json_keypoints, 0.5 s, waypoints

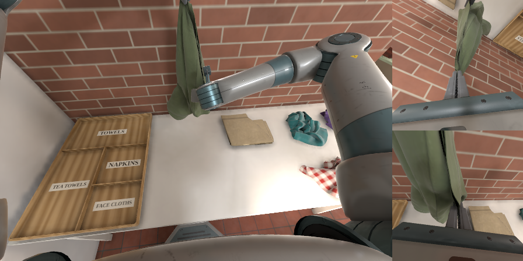R 679 -128 1142, 78 -15 -60, -19 -98 0, 4. L 737 -45 1486, 70 0 -71, -40 82 -40, 3. Base. Head -7 51. Camera 133 -10 1565, 63 -7 -78, -11 -99 0
{"right": {"points": [584.7, -110.0, 1214.3, 680.9, -115.9, 1141.8, 676.5, -139.3, 1141.7]}, "left": {"points": [652.6, -44.8, 1571.6, 732.6, -35.8, 1481.8, 741.7, -54.5, 1491.0]}, "base": [0.0, 0.0, 0.000], "head": [-0.114, 0.884]}

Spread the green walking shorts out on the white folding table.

{"right": {"points": [583.9, -110.2, 1213.3, 681.1, -113.0, 1141.6, 675.9, -141.3, 1141.4]}, "left": {"points": [652.0, -44.7, 1572.3, 732.2, -35.7, 1482.7, 741.3, -54.5, 1491.9]}, "base": [0.1, -0.1, 0.000]}
